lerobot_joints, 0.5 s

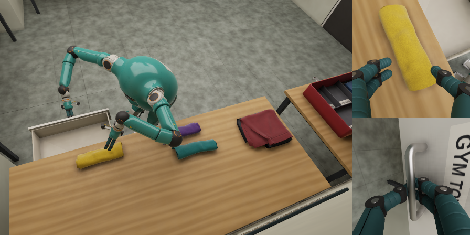R joints 58 89 -45 112 117 -27 -51, 523 -218 677, 35 69 -64, 28 57 77, 0, tips 0 -4 143, 12 0 144, -12 1 144. L joints 103 93 -36 125 99 -88 97, 492 234 926, 39 -18 -90, -78 -59 -21, 66, tips 0 42 145, 12 -41 147, -12 -41 147. Torso joints 278. Base. Camera 736 854 2130, -45 -32 -83, -68 73 8
{"right_j1.pos": 58.0, "right_j2.pos": 89.0, "right_j3.pos": -45.2, "right_j4.pos": 111.9, "right_j5.pos": 117.3, "right_j6.pos": -27.0, "right_j7.pos": -50.6, "right_grip.pos": 0, "right_thumb_x.pos": 0.0, "right_thumb_y.pos": -3.9, "right_thumb_z.pos": 142.8, "right_index_x.pos": 11.5, "right_index_y.pos": 0.1, "right_index_z.pos": 144.1, "right_middle_x.pos": -11.5, "right_middle_y.pos": 0.9, "right_middle_z.pos": 143.7, "left_j1.pos": 103.1, "left_j2.pos": 92.7, "left_j3.pos": -36.4, "left_j4.pos": 125.0, "left_j5.pos": 98.5, "left_j6.pos": -87.8, "left_j7.pos": 97.1, "left_grip.pos": 53, "left_thumb_x.pos": 0.0, "left_thumb_y.pos": 42.3, "left_thumb_z.pos": 145.4, "left_index_x.pos": 11.5, "left_index_y.pos": -41.3, "left_index_z.pos": 146.5, "left_middle_x.pos": -11.5, "left_middle_y.pos": -41.2, "left_middle_z.pos": 146.7, "t1.pos": 277.8, "forward.pos": 0.0, "left.pos": 0.0, "turn_left.pos": 0.0}

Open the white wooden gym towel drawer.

{"right_j1.pos": 54.3, "right_j2.pos": 91.1, "right_j3.pos": -42.4, "right_j4.pos": 112.3, "right_j5.pos": 121.7, "right_j6.pos": -27.3, "right_j7.pos": -55.0, "right_grip.pos": 0, "right_thumb_x.pos": 0.0, "right_thumb_y.pos": 17.3, "right_thumb_z.pos": 128.4, "right_index_x.pos": 11.5, "right_index_y.pos": -15.8, "right_index_z.pos": 134.6, "right_middle_x.pos": -11.5, "right_middle_y.pos": -14.3, "right_middle_z.pos": 134.8, "left_j1.pos": 103.1, "left_j2.pos": 92.8, "left_j3.pos": -36.3, "left_j4.pos": 125.1, "left_j5.pos": 98.6, "left_j6.pos": -87.7, "left_j7.pos": 97.2, "left_grip.pos": 53, "left_thumb_x.pos": 0.0, "left_thumb_y.pos": 42.6, "left_thumb_z.pos": 145.3, "left_index_x.pos": 11.5, "left_index_y.pos": -41.0, "left_index_z.pos": 146.5, "left_middle_x.pos": -11.5, "left_middle_y.pos": -41.5, "left_middle_z.pos": 146.7, "t1.pos": 278.0, "forward.pos": 0.2, "left.pos": -0.3, "turn_left.pos": 0.0}
